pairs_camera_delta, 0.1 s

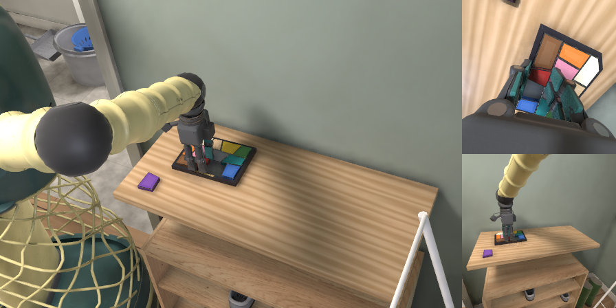R -80 13 1468, 10 70 71, 34 -69 64, 38. Base. Camera 1076, -10 -70 -71

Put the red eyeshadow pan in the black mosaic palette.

position x=-1 y=+0 z=+0 rotation rx=+0.1 ry=+0.3 rz=+0.4 grip=-4 | base forward=+0 left=+0 turn_left=+0.0
